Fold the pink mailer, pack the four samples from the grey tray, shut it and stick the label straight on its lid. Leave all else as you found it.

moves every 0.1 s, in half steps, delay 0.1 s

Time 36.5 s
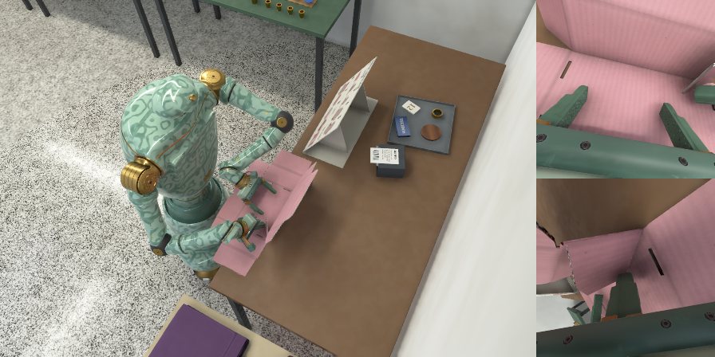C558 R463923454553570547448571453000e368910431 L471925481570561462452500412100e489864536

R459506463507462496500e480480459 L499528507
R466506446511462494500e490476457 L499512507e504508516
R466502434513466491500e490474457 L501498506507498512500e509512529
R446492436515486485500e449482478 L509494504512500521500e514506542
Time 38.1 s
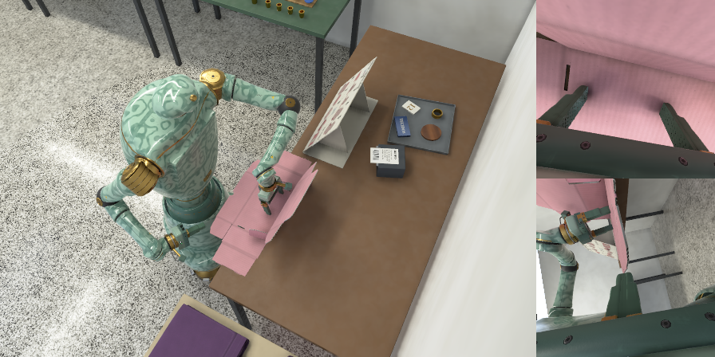C558 R402927459585511552493599490000e311895478 L478927481513599493452500412100e496857550

R543552529519522480500
R582530533514514488500
R592506538507508496500
R580496534e532514517
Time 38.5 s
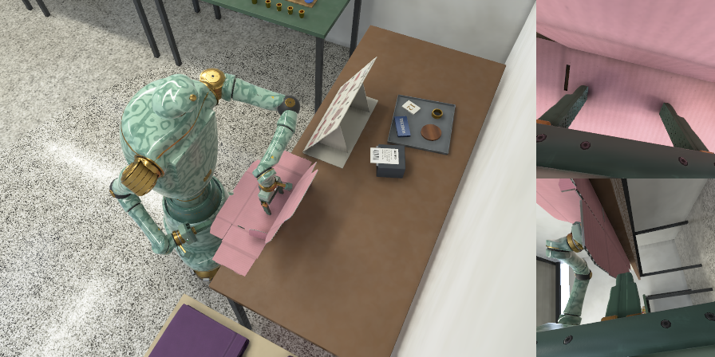C558 R414935467591495540505600501000e324900492 L478927481513599494452500412100e496857550

R559496525e511510496
R529498511500500500500e502506492
hold
R502500499
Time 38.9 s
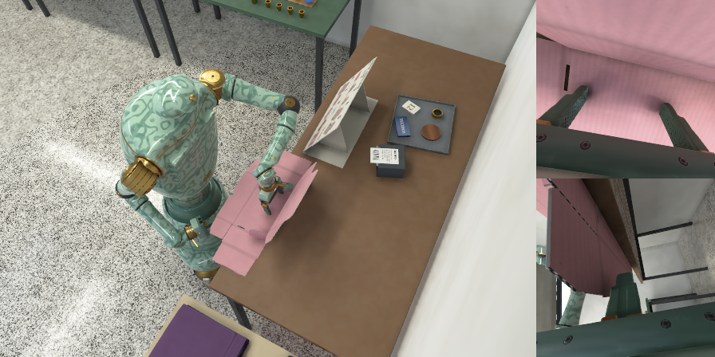C558 R422935470592494540506600502000e326902491 L478927481513599494452500412100e496857550

hold
R500494500499498503500
R498466501496494509500
R497438504493490516500
R505432502492486518500
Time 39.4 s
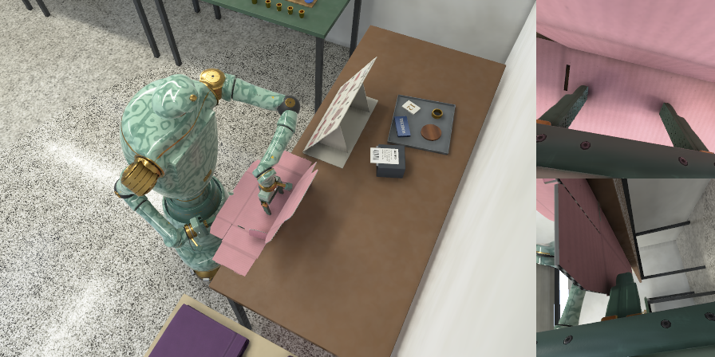C558 R422932471591497541503600500000e324901491 L478927481513599494452500412100e496857550

R512436498490484519500e476500461
R521444493488484520500e492512445
R529450491486482524500e503524423
R537458489484482525500e521536402 L496528502
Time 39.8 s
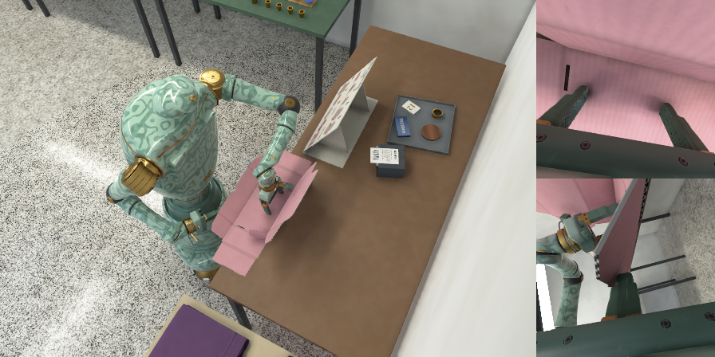C558 R424919470585515550487599492000e318900483 L478927481513599494452500412100e496857550

R541466484482482526500e540542387
R545474482481482524500
R545482482480484522500
R542492481480484522500
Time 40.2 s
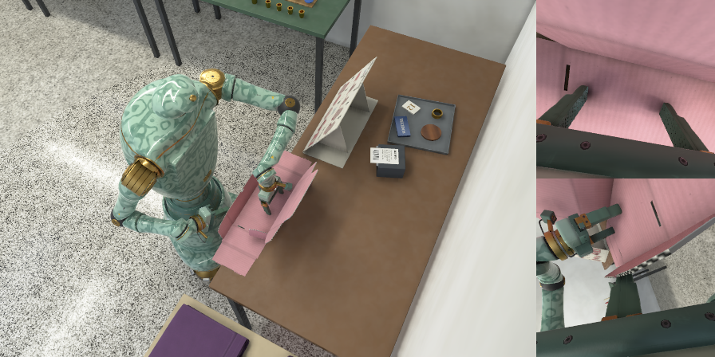C558 R431912467572538557470592476000e326908459 L478927481513599494452500412100e496857550

R539496483479486523500
R534504483479486523500
R532508484477486524500e588490415
R532512483477486524500e587484427
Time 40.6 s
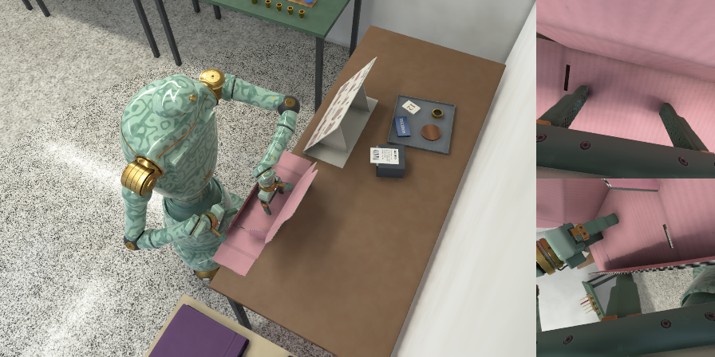C558 R439911464557559557459581458000e343909435 L478927481513599494452500412100e496857550

R532514484476484522500e588478436
R531518485475484521500e585476447
R529522486473484522500e582476457
R527526487472484520500
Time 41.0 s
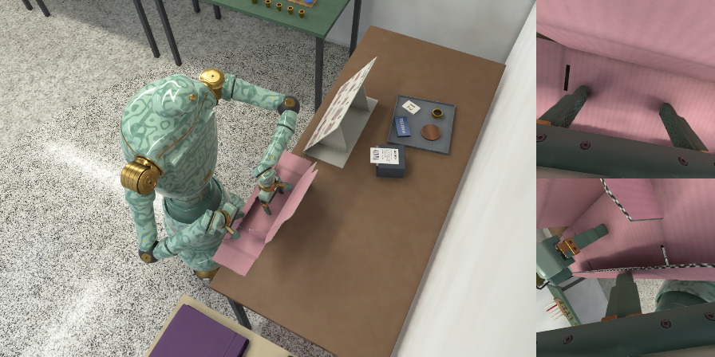C558 R445913461540577550453564439000e361905421 L478927481513599494452500412100e496857550

R529530486474484519500
R529540486476488515500
R531550485481490511500
R524544489489494506500
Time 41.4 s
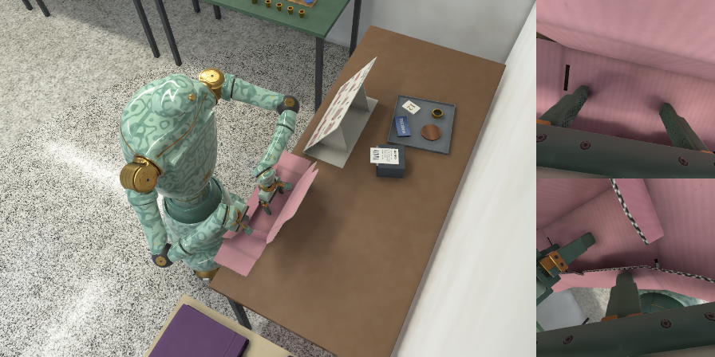C558 R449917459523590537452544424000e376899415 L478927481514599493452500412100e496857550

hold
R505502497502500499514 L505504497501500502500
R504498498502500499505
hold
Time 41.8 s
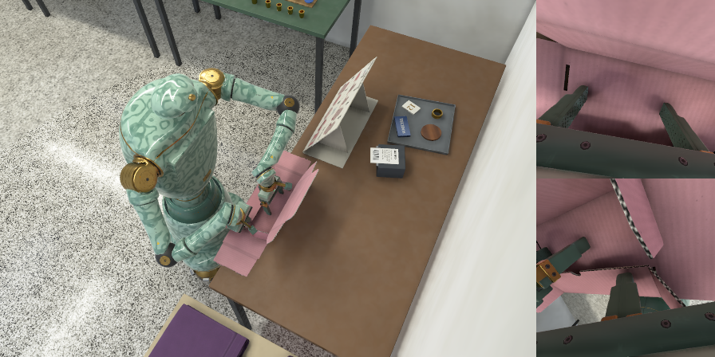C558 R450919459520592535454540421001e379898414 L478927481513599493453500412100e496857550

hold
hold
hold
hold
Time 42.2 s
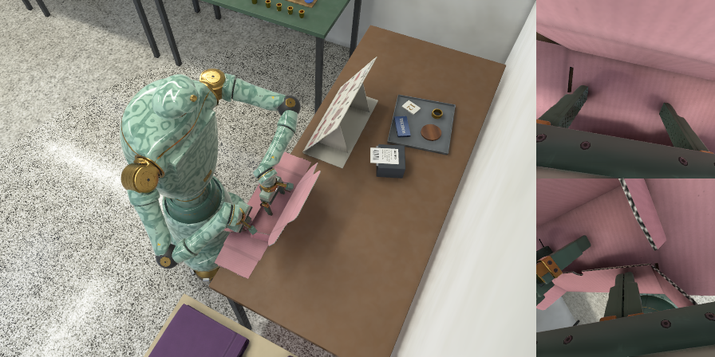C558 R450918458520592534454540421000e379898413 L479927481513599493453500412100e496857550

hold
hold
L496512502501498502500
R500506504503500501500 L495520503501496502500
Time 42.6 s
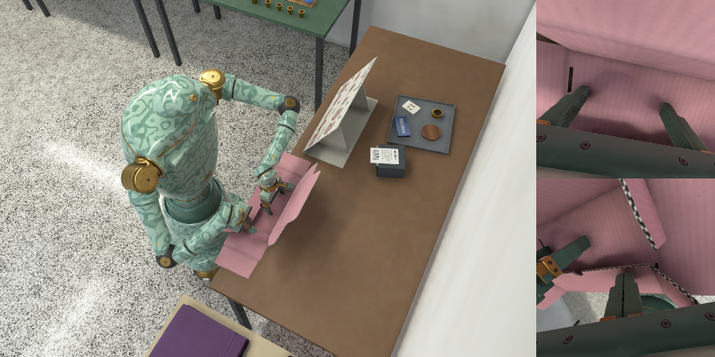C558 R450918458521592534454540421000e379898413 L479927481513599493453500412100e496857550

R501510502504500500500 L493524504
R503514496506498499500 L495528503502496504500
R504518495503496501500 L495528503502496504500
R507520496496494505500
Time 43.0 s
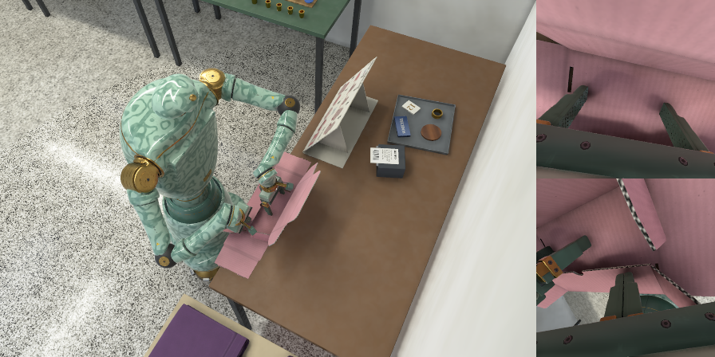C558 R450919458521591536455542422000e378898414 L479927481513599494453500412100e496857550

R507522496
R507520496
R507518496
R505514497
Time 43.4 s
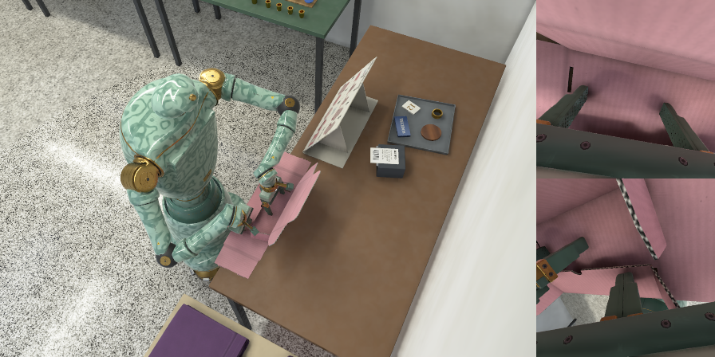C558 R451920457519592535456540420000e379898414 L479927481513599494453500412100e496857550

hold
hold
hold
hold
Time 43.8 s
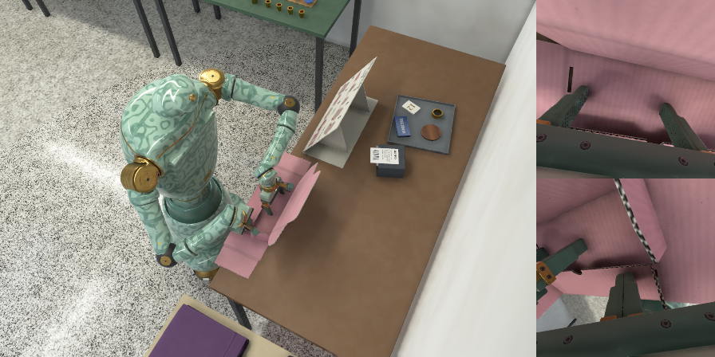C558 R451921457519592535456540420000e379898414 L479927481513599494453500412100e496857550

hold
hold
hold
hold
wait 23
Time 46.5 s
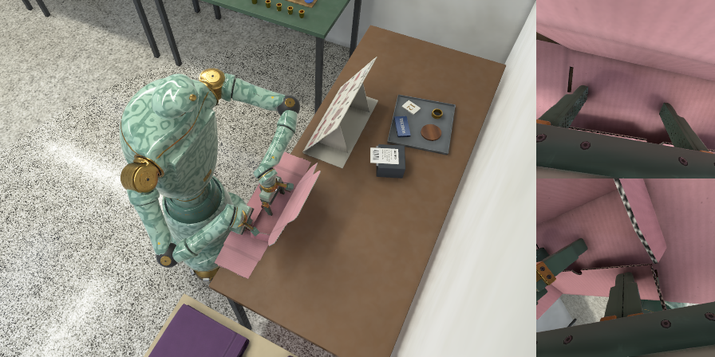C558 R451921457519592535456540420000e379898414 L479927481513599494453500412100e496857550

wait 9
R502506499502500499500
R496492500511506494500
R489478504519510489500e456514508
R483474507526514486500e442520516
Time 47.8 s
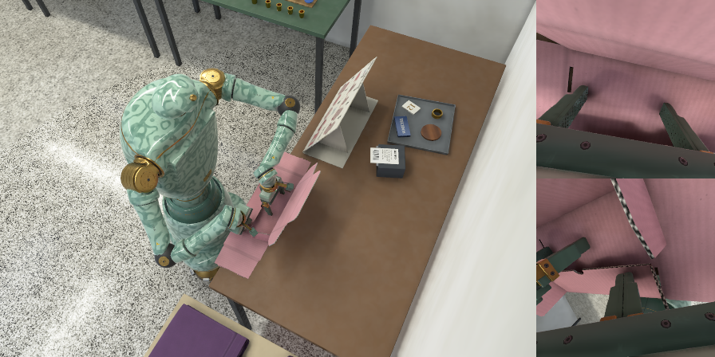C558 R450919457523590538455545423000e377899414 L479927481513599494453500412100e496857550

R480476509528516485500e434524521
R478480510527516483500
R477482513529514482500
R475486514528514480500
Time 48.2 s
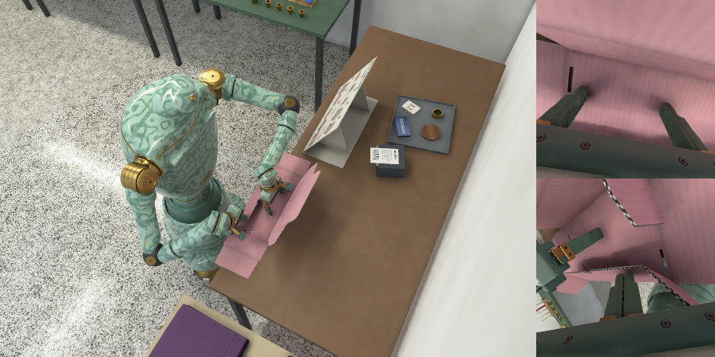C558 R445913460540575552454566440000e360904419 L479927481513599494453500412100e496857550

R473488513527514478500
R472492511527516478500e414524572
R474498510527516478500e417520585
R473500513524514478500e419512593
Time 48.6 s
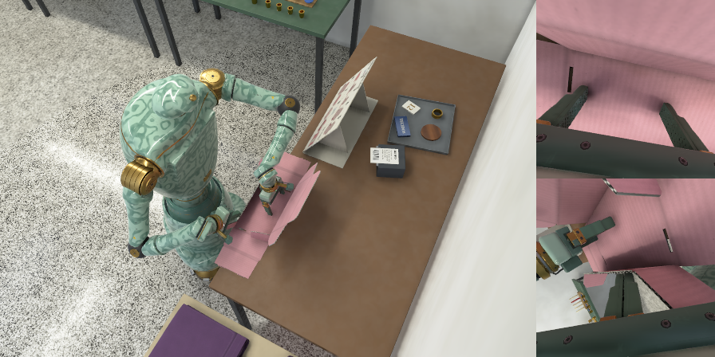C558 R440911462555560559459580457000e347907428 L479927481513599494453500412100e496857550

R470504512522516479500e422504598
R467510511523518476500e420498612
R466512512521516477500e427488611
R477510508515510485500e456488574
